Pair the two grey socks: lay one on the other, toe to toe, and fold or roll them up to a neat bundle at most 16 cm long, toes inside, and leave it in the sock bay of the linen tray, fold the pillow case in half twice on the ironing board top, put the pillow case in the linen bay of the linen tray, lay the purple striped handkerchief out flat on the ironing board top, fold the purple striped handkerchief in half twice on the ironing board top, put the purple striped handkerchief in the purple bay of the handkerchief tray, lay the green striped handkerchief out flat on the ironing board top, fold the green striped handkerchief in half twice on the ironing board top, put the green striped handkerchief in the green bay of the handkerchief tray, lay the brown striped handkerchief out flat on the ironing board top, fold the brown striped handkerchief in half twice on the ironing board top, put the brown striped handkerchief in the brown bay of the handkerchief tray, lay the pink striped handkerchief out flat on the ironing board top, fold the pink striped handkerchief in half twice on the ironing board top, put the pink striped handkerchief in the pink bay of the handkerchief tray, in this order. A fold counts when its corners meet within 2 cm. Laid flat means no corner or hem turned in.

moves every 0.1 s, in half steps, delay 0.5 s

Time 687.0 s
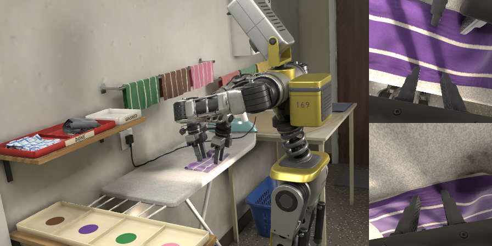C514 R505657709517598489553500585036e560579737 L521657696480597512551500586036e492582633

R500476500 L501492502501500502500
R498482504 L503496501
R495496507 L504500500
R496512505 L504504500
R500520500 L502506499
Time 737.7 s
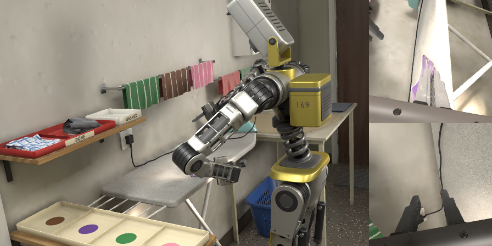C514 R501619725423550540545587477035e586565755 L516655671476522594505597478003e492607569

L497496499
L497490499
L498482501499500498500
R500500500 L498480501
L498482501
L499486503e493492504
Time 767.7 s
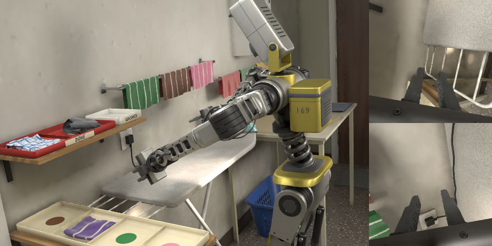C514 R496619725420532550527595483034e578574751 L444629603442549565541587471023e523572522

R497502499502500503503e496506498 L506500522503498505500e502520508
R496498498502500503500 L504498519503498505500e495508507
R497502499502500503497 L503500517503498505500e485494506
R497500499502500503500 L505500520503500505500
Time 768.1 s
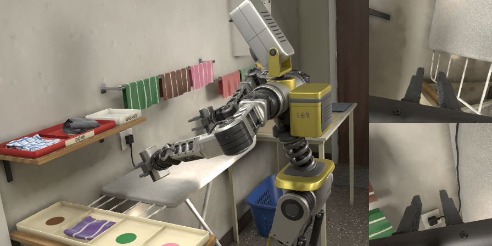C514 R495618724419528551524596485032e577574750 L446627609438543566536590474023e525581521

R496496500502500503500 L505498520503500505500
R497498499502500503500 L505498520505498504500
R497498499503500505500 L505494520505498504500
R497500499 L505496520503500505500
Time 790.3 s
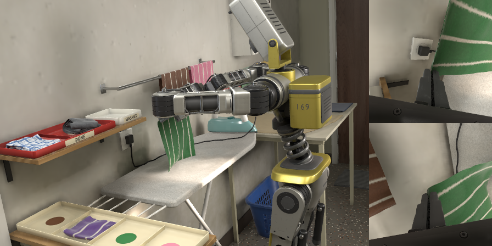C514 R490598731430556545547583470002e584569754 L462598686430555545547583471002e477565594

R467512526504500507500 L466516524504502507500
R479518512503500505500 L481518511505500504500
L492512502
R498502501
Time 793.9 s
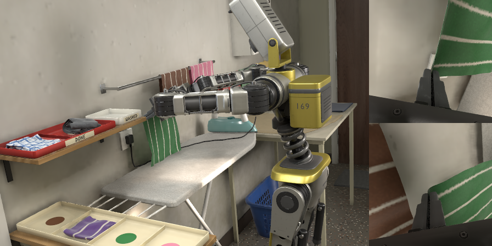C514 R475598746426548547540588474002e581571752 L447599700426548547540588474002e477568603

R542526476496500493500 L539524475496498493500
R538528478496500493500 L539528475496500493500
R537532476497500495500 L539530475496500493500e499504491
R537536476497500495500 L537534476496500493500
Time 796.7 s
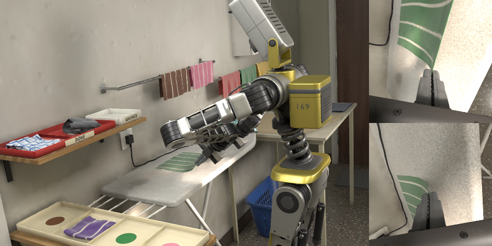C514 R529651713437567540557574464002e599597752 L499649667437567540556574464002e482595599

hold
hold
R502498499 L500502496
R504494500502500499510 L499504491500500500514
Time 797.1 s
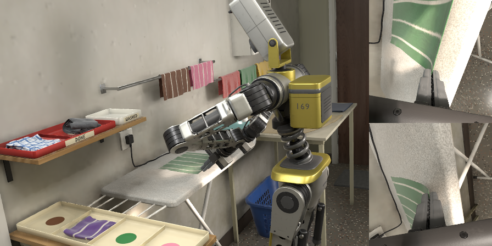C514 R533654711437567540557574464002e600600751 L504653665437567540556574464002e483599599

R505494501 L499502491500500500510
R504494500500500500500 L501498495500500500508
L501498497
hold
hold
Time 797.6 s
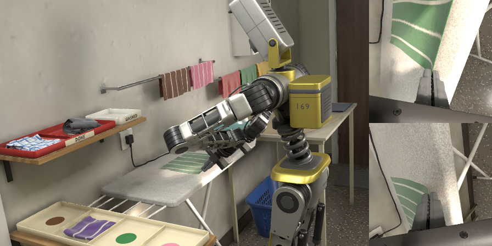C514 R533654711437567540557574464003e600599751 L504653664437567540556574464002e483599598

R500500500500500500504
hold
hold
R511500503 L502500487500500500505
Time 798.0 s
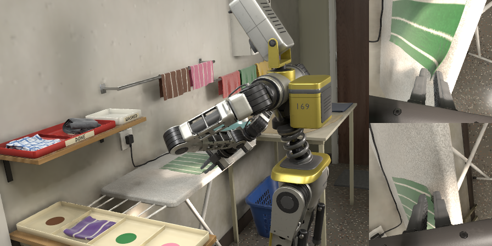C514 R534653711438567540557574464012e600599751 L504653663437567540556574464013e483599598

R526500508500500500503 L503500473499500498506
R536496514494500494500 L500494463496500493500
R538492522490500487504 L493488460492500486504e487468457
R525482523489500481500 L488480470486500480500
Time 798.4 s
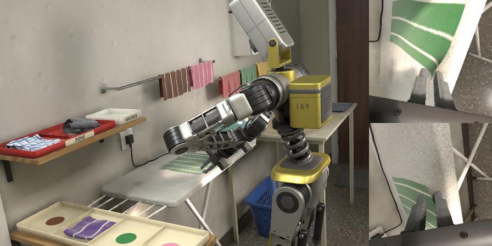C514 R534653711438567540557574464016e600599751 L504653663437567540556574464013e483599598

R506474519486500476504 L484474484484500477504
R494468517483500475500e500446516 L484470496484500477500
R487464517483500475503 L481468504484500477500
R479468516483500475500 L478472510483500475500
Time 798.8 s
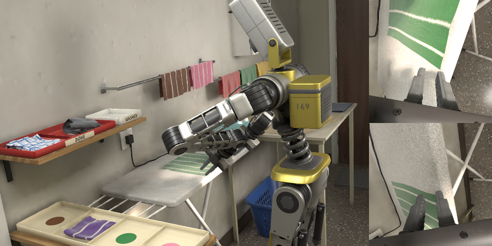C514 R541652714441571538560570462023e609595754 L504651656441572537560570462023e482596591

R474474515484500477500 L475478517485500474505
R467480514484500477500 L474480522486500476500
R463484516486500476504 L473482525485500478500
R462488515487500477500 L473488529486500480500e495476524
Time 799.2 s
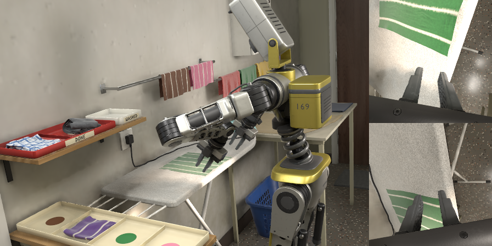C514 R541645718455585529572553455030e610584757 L500645654455585528571553454027e479585584

R462492515486500480500 L471494533488500479503
R460498514487500482500 L469500534488500479500
R457506513490500483500 L471504533487500482500
R456510512491500484500 L474506538491500484500
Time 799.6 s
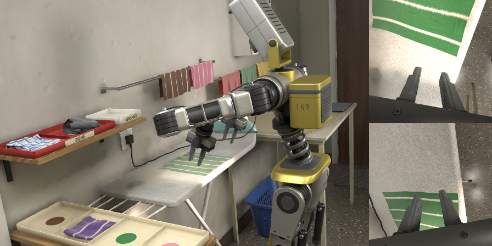C514 R534640722472594518580534450034e604577758 L494640659472594518579534449032e477579585

R459512512489500485504 L476510539491500484503
R460516514489500485500 L478516538492500486500
R461518513493500488500 L480518534493500488500
R468514509495500491500 L482516524493500492500
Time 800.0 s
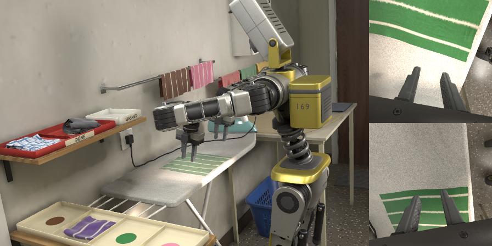C514 R525640725486599509583517447034e594576756 L487640666486599508583516447035e477576592

R479508507497500495500 L486510515495500496500
R490504503 L493506508498500497500
hold
R500500500500500500500
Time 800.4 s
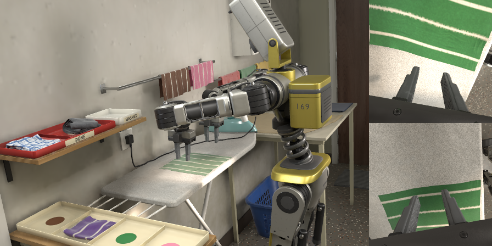C514 R516643728497600502585503447038e584578753 L483643674498600502584503446038e478578602

hold
R500502500
R501508497 L501506502
R504516495e499500498 L502514503
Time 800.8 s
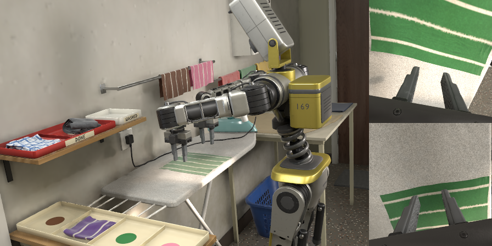C514 R513644728500600500585500447038e580579751 L481645677501600499584499446038e479579606

R505524493500502500500 L505522504501500502500
R502530492 L505528504
R502534492 L505534504
R499530494 L503532505
R500526496 L504526502
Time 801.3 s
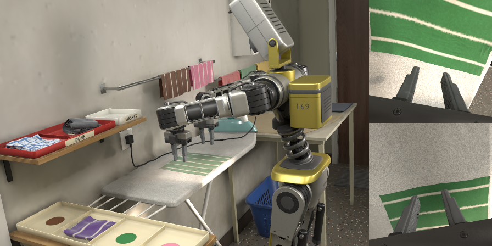C514 R513645728500600500585500447038e580579751 L481645677501600500584499446038e479580606

R499520498 L503518501
L500510500
R500502500
hold
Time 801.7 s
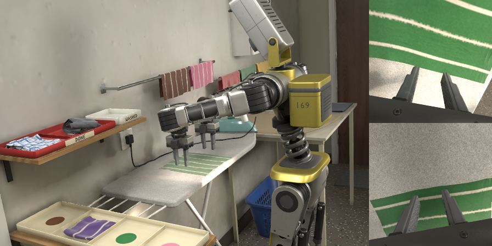C514 R513652726500600500584500446038e580582750 L482652678500600500584500446038e480583607

hold
L500500500500498500500
R499504498 L499502503
R497506495499500498500 L500504504
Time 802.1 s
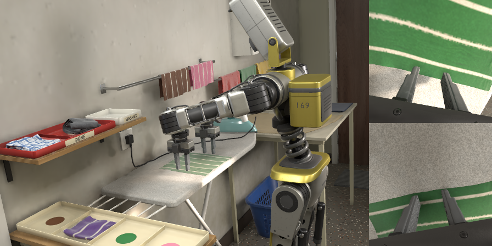C514 R513655726500600500584500446038e579583750 L482655678500600500584500446038e480585608

R498508497 L502506503
R499506498 L501506502
R500506500 L500508500
R500506500 L500508500
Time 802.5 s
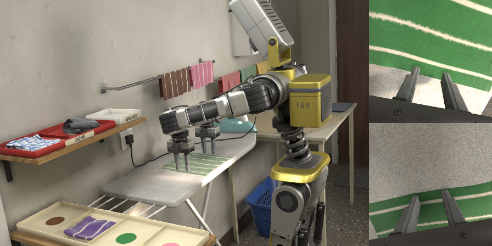C514 R513656726500600500584500446038e579584750 L482656678500600500585500447038e481585608

R500508500 L500508500
R500500500 L500500500
hold
hold
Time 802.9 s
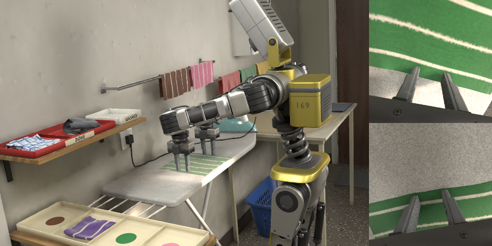C514 R513657725501600500584499446038e578584749 L482657679500600500585500447038e481585609

hold
hold
hold
hold
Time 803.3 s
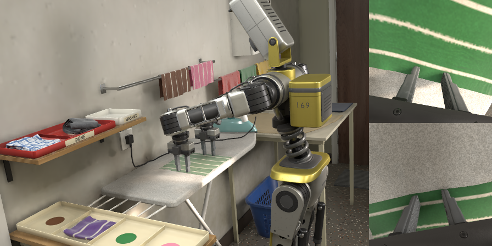C514 R513657725501600500584499446038e578585749 L482657679500600500585500447038e481586609

hold
R500502500 L500502500
R500506500 L500506500
R500508500500500500493 L500506500500500500493
L500508500
R500506500499500498490
hold
R503506501500498500509 L500506500
hold
R501506502499500498494 L498506501500500500495
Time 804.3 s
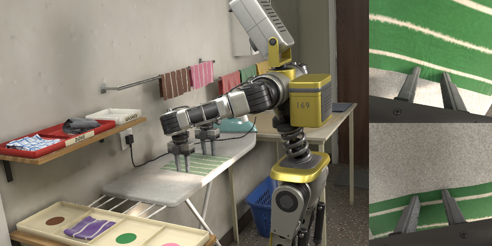C514 R513657725500600500584500446031e578585749 L482657679500600500585500447031e481586609

hold
R500508500
hold
R500506500 L500506500
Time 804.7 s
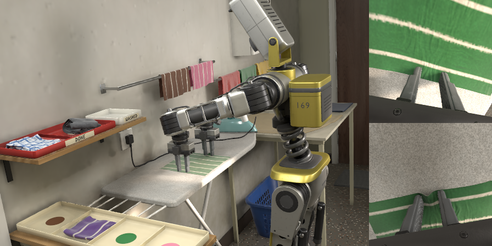C514 R513657725500600500585500447032e579585749 L482657679500600500585500447031e481586609

hold
L500506500500500500504
hold
R500506500500500500494 L500506500500500500490
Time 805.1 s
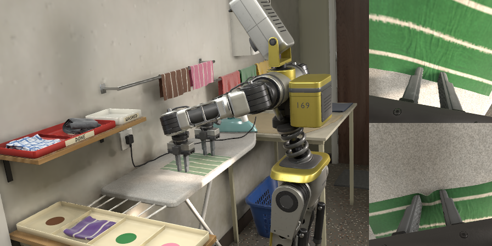C514 R513657725500600500584500446032e578585749 L482657679500600500585500447027e481586609

hold
R503506501
hold
R503508501499500498495 L500506500500500500494
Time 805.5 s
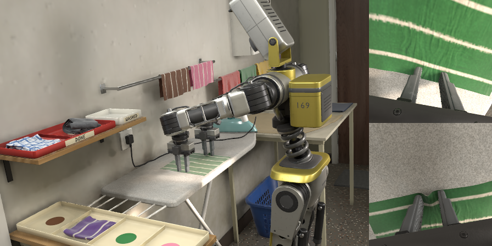C514 R513657725500600500584500446026e578585749 L482657679500600500585500447030e481586609

hold
R502508499501500497494 L500506500500500500495
hold
R503506501500500500497 L497506499500500500496
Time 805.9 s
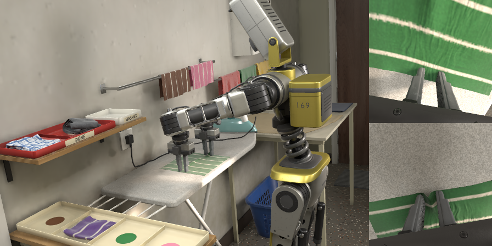C514 R513657725500600500584500446020e579585749 L482657679500600500585500447021e481586609

hold
R503508501499500498495 L498506501500500500495
hold
hold
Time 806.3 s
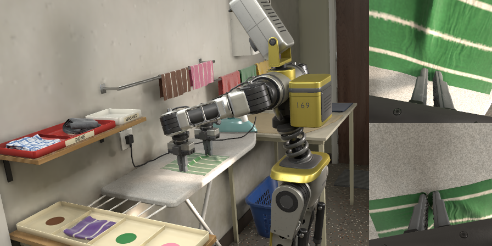C514 R513657725500600500584500446010e578585749 L482657679500600500585500447011e481586609

hold
hold
hold
R502504499 L499496498
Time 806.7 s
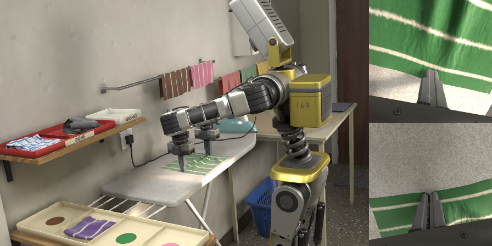C514 R513657725500600500584500446002e579585749 L482657679500600501584500447000e481586609

R502500499501500497500 L497486499500500500515
R502492499 L498478501
R502484499 L500478500500500500516
R502478499 L502482499
R502478499 L500486500500500500510
R500480500 L500490500
R498482501 L500494500
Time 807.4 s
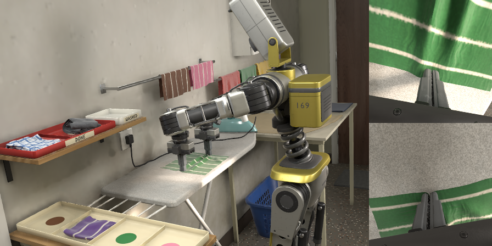C514 R513657725501600500584499446002e578584749 L482655679500600500584500446015e480585608

R497488499
R497492499
hold
hold
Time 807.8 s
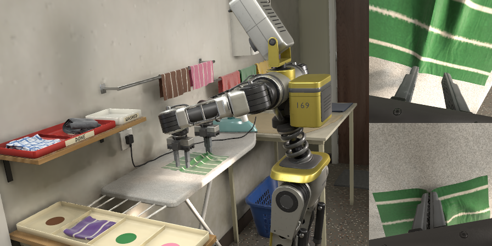C514 R513652725501600500584499446002e579582750 L482652679500600501585500447041e480583608

hold
hold
hold
R502502499
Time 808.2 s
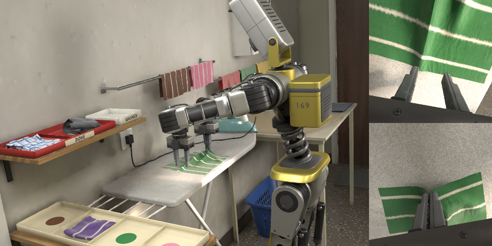C514 R513650725501600500584499446002e579582750 L482651679500600500585500447041e480583608

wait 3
L500504504498500501505
L500510507
L500516507
L501518506
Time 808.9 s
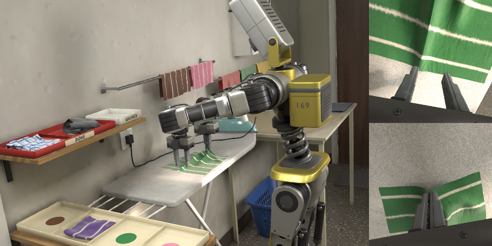C514 R513650725501600500584499446002e579582750 L482651679500600500584500447041e480583608

L500516504
L499514503
L500508500
hold
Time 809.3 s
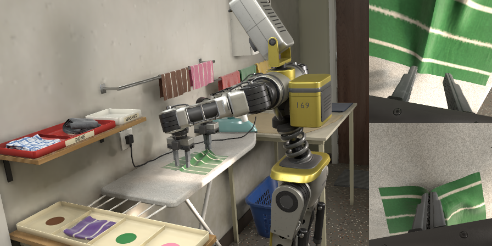C514 R513650725501600500584499446002e579582750 L482653680500600500584500447046e481584609

hold
hold
hold
hold
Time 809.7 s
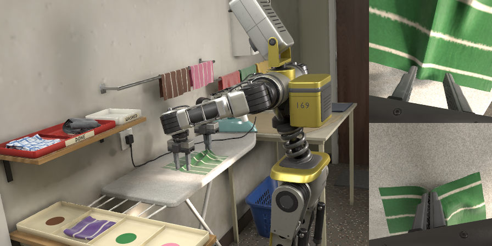C514 R513650725501600500584499446002e579582750 L482656680500600500584500446046e481586610

L501500502502500499500
L501504502
L503508501
L501508502
L501506502
L501506502
L500500500
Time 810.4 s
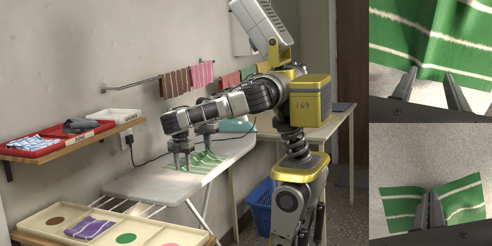C514 R513650725501600500584499446002e579582750 L482656681500600500584500447046e481586610

hold
hold
hold
hold
hold
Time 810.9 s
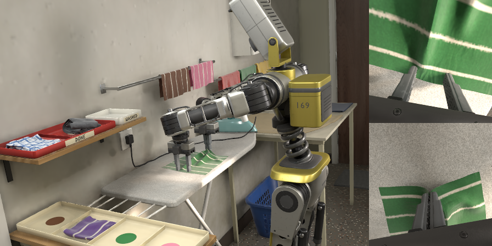C514 R513650725501600500584499446002e579582750 L483657681500600500584500446046e482586610

hold
L501502502
hold
L500506500
L500506500500500500494
hold
L500506500500500500495
hold
L500506500500500500494
hold
L500506500500500500495
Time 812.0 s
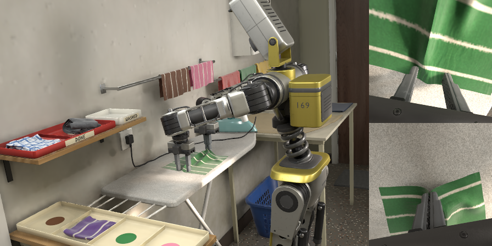C514 R513650725501600500584499446002e579582750 L483657681500600500584500446040e482587610

hold
L500504500500500500494
hold
L500506500500500500495
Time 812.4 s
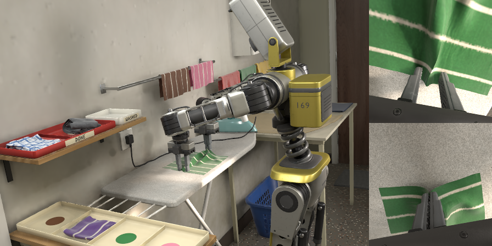C514 R513650725501600500584499446002e579582750 L483657681500600500584500447030e482587610

hold
L500506500500500500495
hold
L500506500500500500497
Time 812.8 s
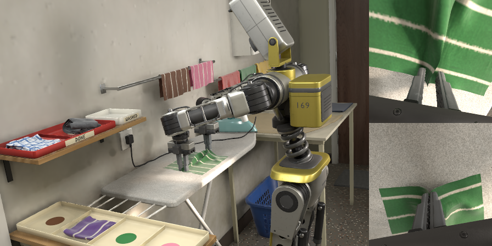C514 R513650725501600500584499446002e579582750 L483657681500600500585500447019e482587610

hold
L502506499499500498495
hold
hold
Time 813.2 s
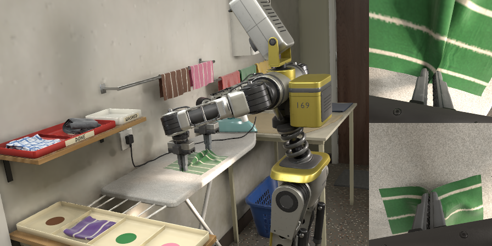C514 R513650725501600500584499446002e579582750 L483657681500600500585500447010e482587610

hold
hold
hold
R500498500 L502496496
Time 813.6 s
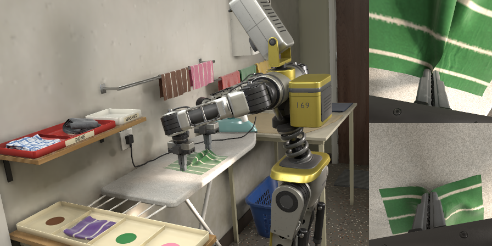C514 R513650725501600500584499446002e579582750 L482657681500600500585500447002e482587611

R501496502 L506482494500502500500
R503492501 L508468491
R506488499 L512460489
R507484496501500502500 L513458490498500501500
R509480495 L515458489
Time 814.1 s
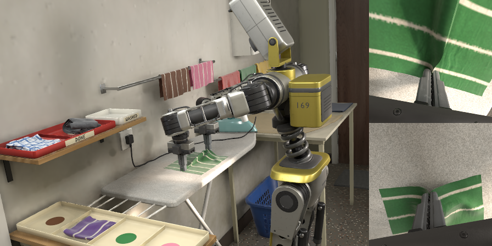C514 R513650725501600500584499446002e579582750 L483657681501600500585500447002e482587610

R511474491 L516458491
R512468489 L517460493
R513462490 L516462491
R516460491 L516464488
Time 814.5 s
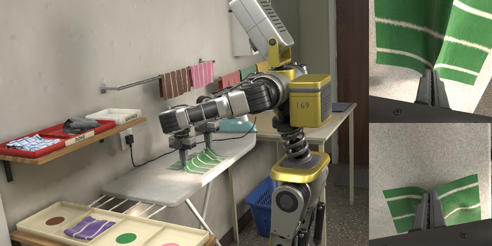C514 R514647725500600500584500446002e580581751 L485649679500600500584500446002e480583608

R518460487 L515466487
R522464485 L517470486
R523466484500500500500 L519472485500500500500e496480489
R525468483501500502500 L522470485501500502500
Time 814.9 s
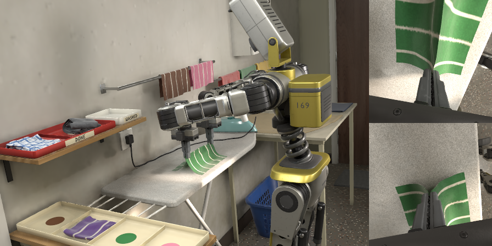C514 R517640723500600501584500446002e582578752 L489640677500600500584500446002e479579606

R529472483 L529470486502500503500
R530474485501500502500 L532474484
R531478482502500503500 L531478482501500502500
R533482481502500503500 L532482479502500503500
